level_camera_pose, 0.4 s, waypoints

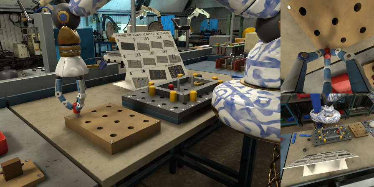R -202 226 636, 0 100 0, -27 0 -96, 15, tips 0 -16 146, 13 9 147, -13 8 146. Base. Camera 298, -1 29 96, 100 2 0
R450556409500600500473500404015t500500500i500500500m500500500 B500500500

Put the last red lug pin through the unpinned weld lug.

R450542409500600500473500404000t500522488i474482480m524485482
